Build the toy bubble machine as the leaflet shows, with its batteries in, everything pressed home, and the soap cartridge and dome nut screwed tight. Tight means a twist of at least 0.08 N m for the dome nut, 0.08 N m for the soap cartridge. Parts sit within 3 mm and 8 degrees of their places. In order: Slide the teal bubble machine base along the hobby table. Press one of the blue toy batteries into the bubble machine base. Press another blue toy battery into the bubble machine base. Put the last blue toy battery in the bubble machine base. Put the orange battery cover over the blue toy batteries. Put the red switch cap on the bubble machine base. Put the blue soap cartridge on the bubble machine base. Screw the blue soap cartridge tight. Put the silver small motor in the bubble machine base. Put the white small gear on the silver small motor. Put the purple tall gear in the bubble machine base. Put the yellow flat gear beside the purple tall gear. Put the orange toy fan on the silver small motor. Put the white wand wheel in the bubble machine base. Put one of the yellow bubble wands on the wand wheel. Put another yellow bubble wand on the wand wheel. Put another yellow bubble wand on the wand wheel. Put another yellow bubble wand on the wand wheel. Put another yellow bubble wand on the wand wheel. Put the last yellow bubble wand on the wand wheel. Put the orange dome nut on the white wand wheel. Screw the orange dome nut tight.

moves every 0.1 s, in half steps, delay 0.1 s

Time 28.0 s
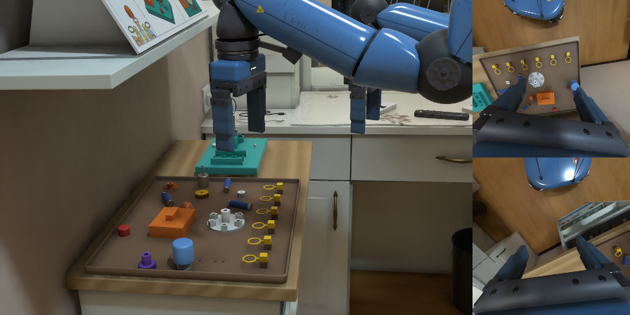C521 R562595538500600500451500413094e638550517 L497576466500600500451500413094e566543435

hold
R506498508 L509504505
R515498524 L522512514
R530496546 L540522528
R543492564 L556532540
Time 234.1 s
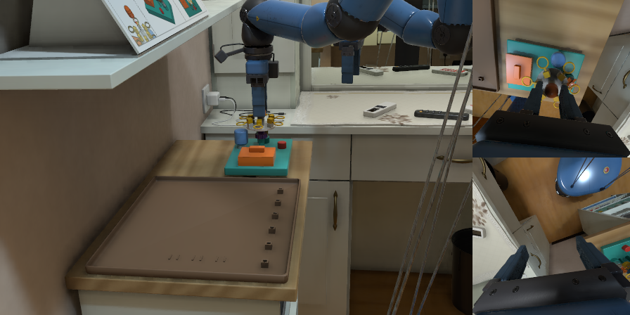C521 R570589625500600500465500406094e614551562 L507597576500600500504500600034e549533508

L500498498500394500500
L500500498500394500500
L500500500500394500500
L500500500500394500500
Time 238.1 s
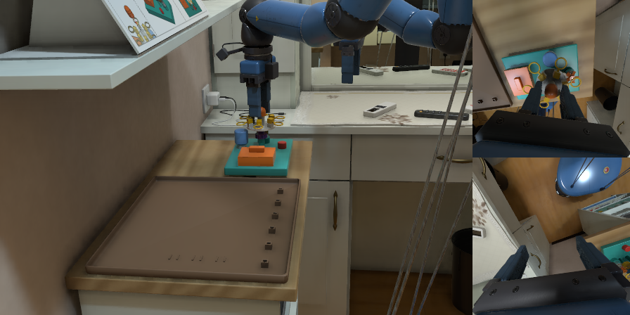C521 R570589625500600500465500406094e614551562 L507597576500600500549500587037e548532509

L500486500
L502472500
L501470496
L502474487500500500523
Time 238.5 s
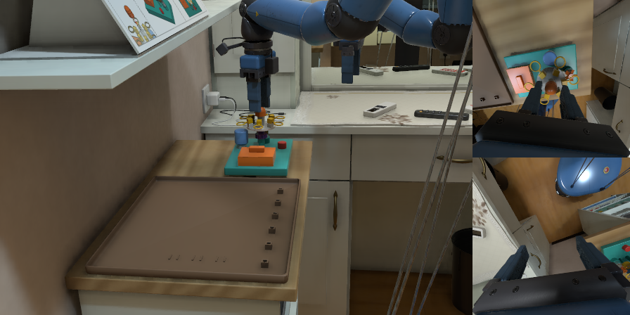C521 R570589625500600500465500406094e614551562 L507593576500600500549500587037e549532508

L504482467
L506492446
L507496421
L509498398
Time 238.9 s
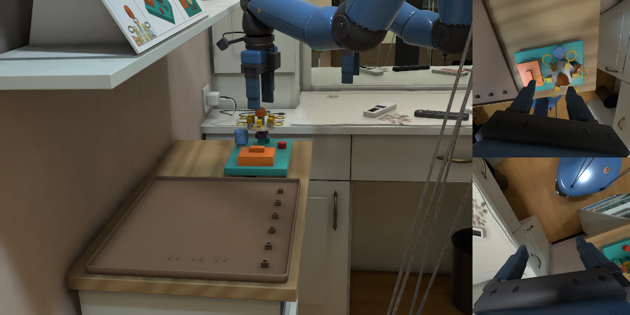C521 R570589625500600500465500406094e614551562 L508590568500600500549500587060e551537502

L506502387
L504506385
L502512385
L498518388
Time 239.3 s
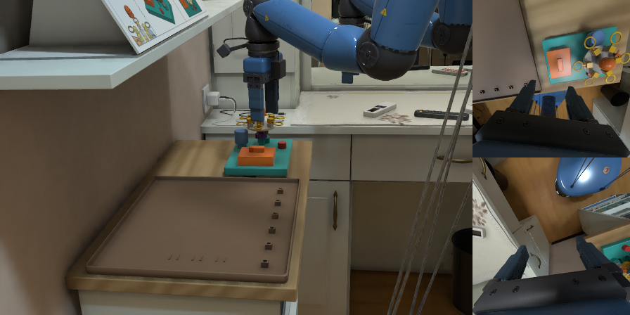C521 R570589625500600500465500406094e614551562 L509590543500600500549500587060e558546485

L499522402
L499524421
L499524443
L501520465
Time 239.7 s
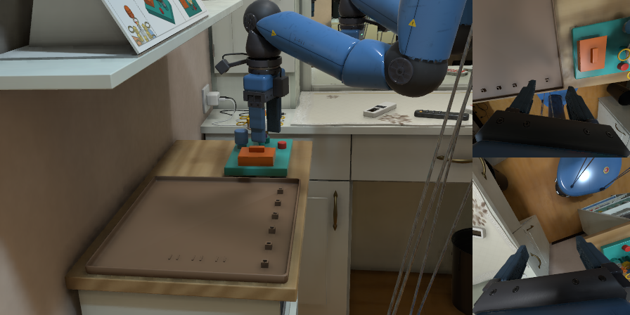C521 R570589625500600500465500406094e614551562 L509596522500600500549500587060e567550470

L501512485
hold
L500500500
hold
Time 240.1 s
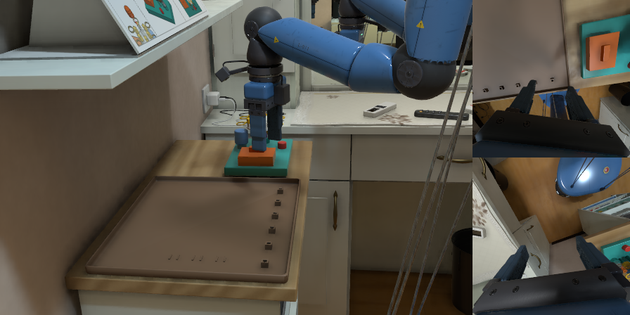C521 R570589625500600500465500406094e614551562 L509597520500600500549500587060e569550469

hold
hold
hold
hold
